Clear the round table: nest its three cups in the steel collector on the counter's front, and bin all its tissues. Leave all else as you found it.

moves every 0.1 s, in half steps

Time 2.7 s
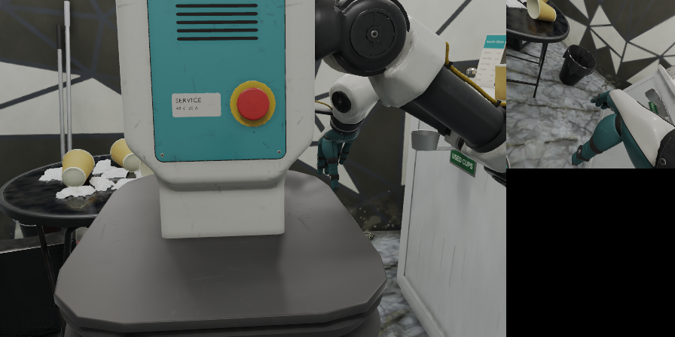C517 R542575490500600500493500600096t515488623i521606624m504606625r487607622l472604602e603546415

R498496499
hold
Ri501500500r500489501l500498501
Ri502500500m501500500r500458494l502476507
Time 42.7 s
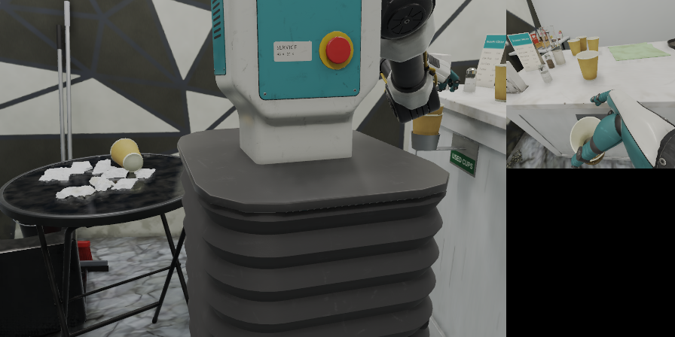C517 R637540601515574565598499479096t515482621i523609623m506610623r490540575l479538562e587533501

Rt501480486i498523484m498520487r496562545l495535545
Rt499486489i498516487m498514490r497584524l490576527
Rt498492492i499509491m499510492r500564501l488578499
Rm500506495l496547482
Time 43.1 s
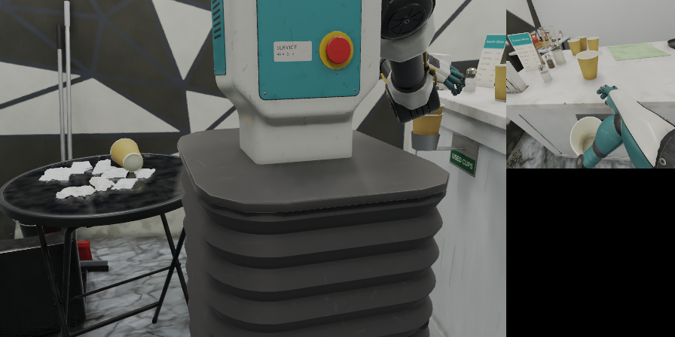C517 R637540601515574565598499479096t513465607i521629608m504627611r487622610l468615594e587533501

Rr501512493l501515488
Rt502499499l502507492
B501499502
B502497509
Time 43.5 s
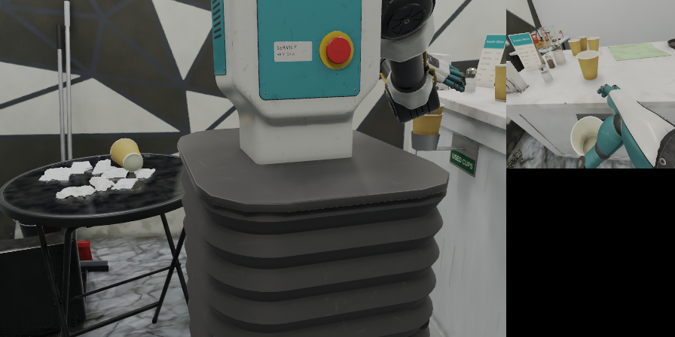C517 R636540602515574565598499479096t514464606i521630607m504630608r487630605l469625584e587533501

B503496517
B504494524
B506492530
B507490537
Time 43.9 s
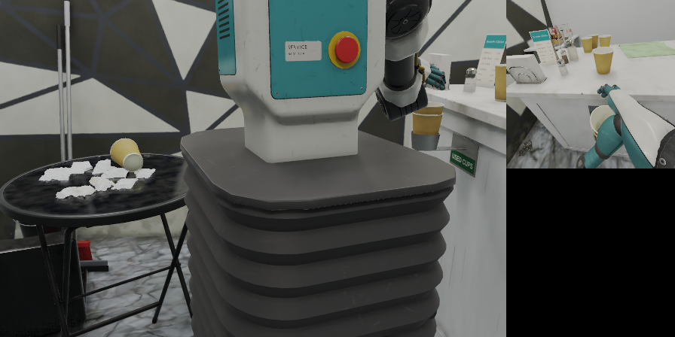C517 R623540614509574566599499487096t515464606i521630607m504630608r487630605l469625583e583533509

B509488544
B510486550
B511485555
B512484561
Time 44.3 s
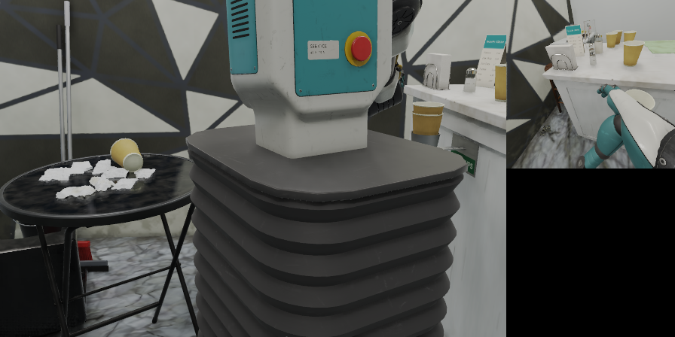C517 R596540635499574567600499503096t515464606i521630607m504630608r487630605l469625583e574533524

B513483566
B514482569
B515481573
B516480577
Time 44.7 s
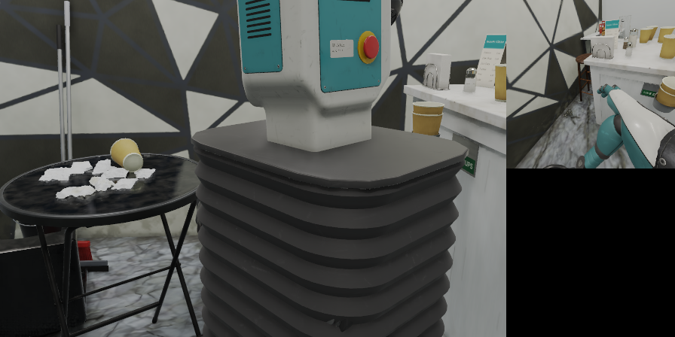C517 R554540656485574565597499524096t515464606i521630607m504630608r487630605l469625583e557533542

B517479580
B517479582
B517478584
B518478584
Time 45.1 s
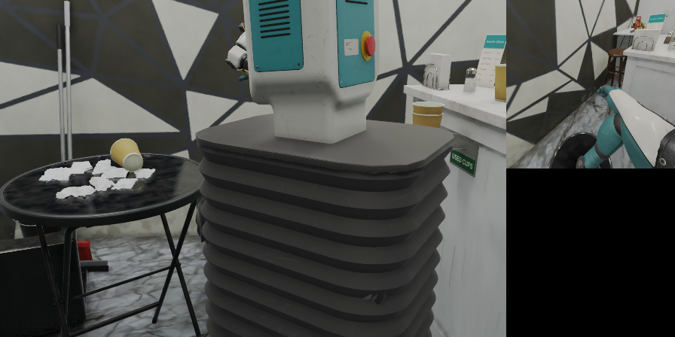C517 R501540669469574559588499548096t515464606i521630607m504630608r487630605l469625583e532533559

B518478583
B517479583
B517479582
B517479581
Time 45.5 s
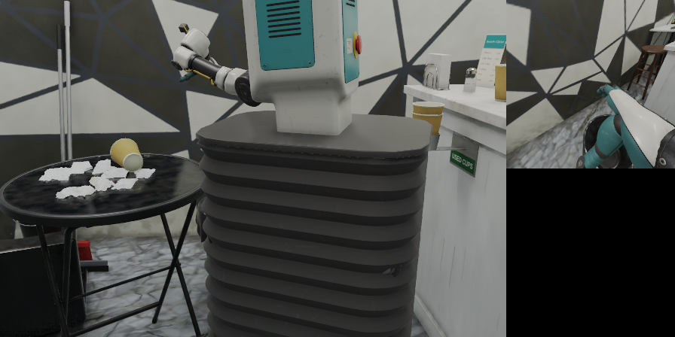C517 R446540668455574550573499568096t515464606i521630607m504630608r487630605l469625583e504533569

B516480578
B515481575
B514482570
B514482567
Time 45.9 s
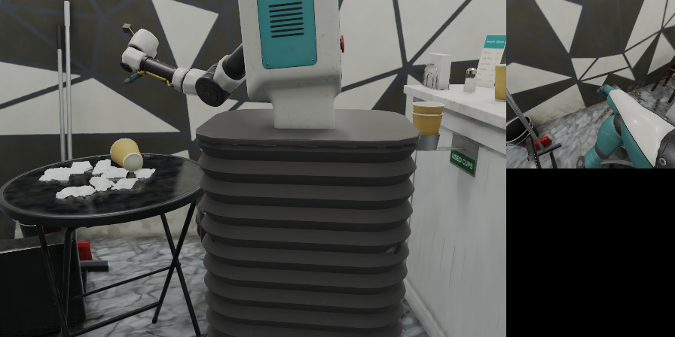C517 R399540655445574538556499583096t515464606i521630607m504630608r487630605l469625583e476533572

B512484561
B511485556
B510486552
B509488545
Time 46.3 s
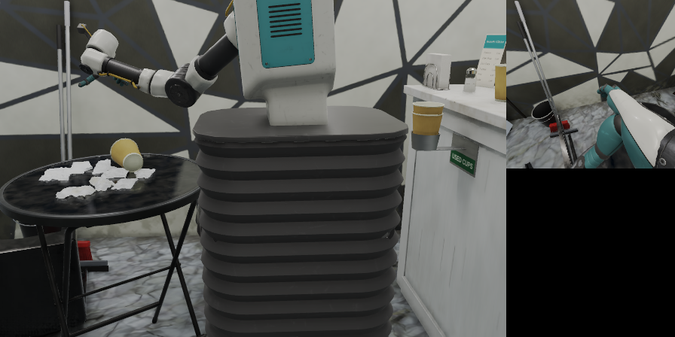C517 R366540639440574529542499591096t515464606i521630607m504630608r487630605l469625583e455533570

B508490539
B506492532
B505493525
B504495518
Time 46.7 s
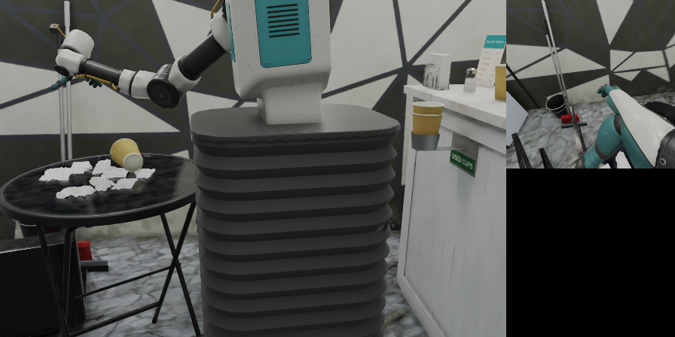C517 R349540628437574523533499594096t515464606i521630607m504630608r487630605l469625583e444533567

B502497511
hold
hold
hold
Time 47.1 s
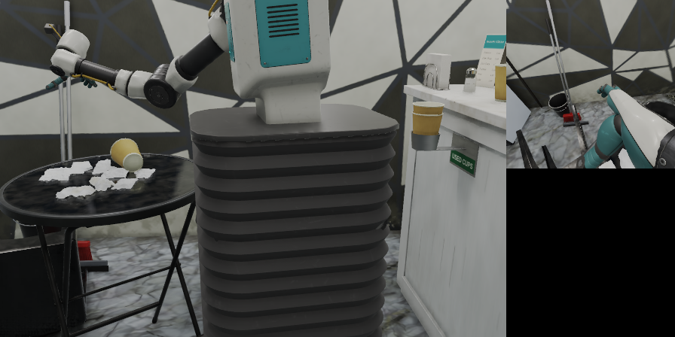C517 R347540626437574522532499595096t515464606i521630607m504630608r487630605l469625583e441533566

hold
hold
hold
hold
Rt500501501i500499501m500499501r500499501l500499502
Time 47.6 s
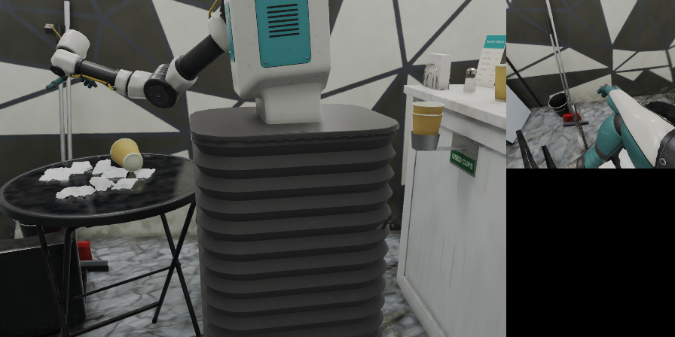C517 R347540626437574522532499595096t515464606i521630607m504630608r487630605l469625583e441533566

R505496498500496496500t500508508i500488510m500488510r500489510l503490511
R505498498502492492500t500512510
R507502499502486486500t500511508i500488509m500488509r500488509l502490510
R508504497502480479500t500508505i500487508m500487508r500486508l500489509
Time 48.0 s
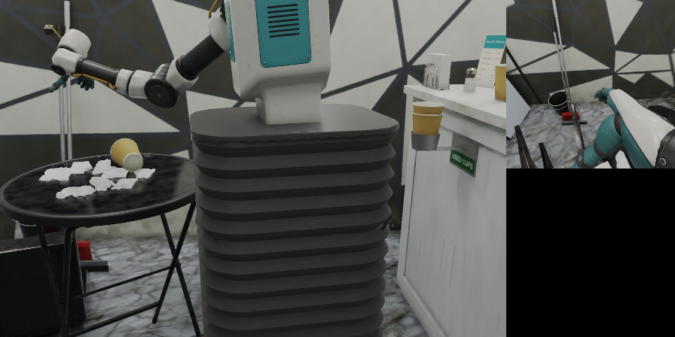C517 R348541626440578519526496596096t515474615i521618617m504618618r487619614l472615594e442533567

R511504496502476477500t500505503i500488508m500488507r500487507l500489508
R512506494503474475500t500504502i500488506m500488505r500488505l500491506
R513510495503472475500t500503502i500488504m500488502r500489502l501490506
R512508494501472474500t500505503i500490502m500489500r500489500
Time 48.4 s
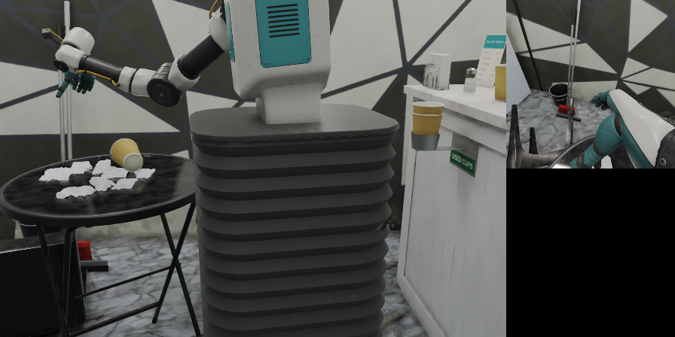C517 R350544625453588510506491599096t515480619i521603625m504603625r487603622l472602603e443532570

R514508494501472474500t500508504i500493500m500495500r500495500
R514508494503472475500t500513504i500496500m500496500r500496500l500497501
R515512492502472477500t500513503l500498501
R513510491502472477500
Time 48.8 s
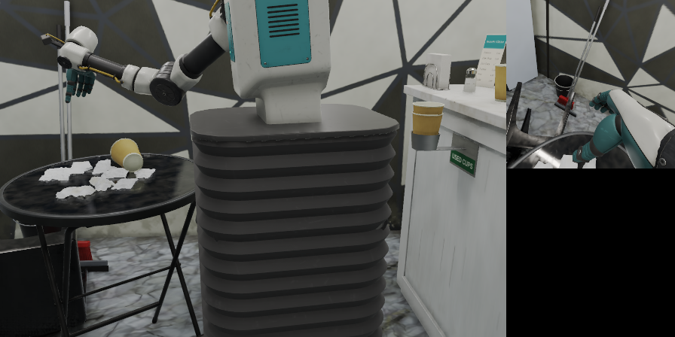C517 R353546624467594504486491599089t515491624i521595625m504596625r488596622l473596606e445532572

R515510492502470477500t500504501i500498500
R515510492502470479500t500506501i500496500m500498500
R517512493502470479500t500503500i501500500m500499500
R516512490502470477500t500506500i500499500m500498500
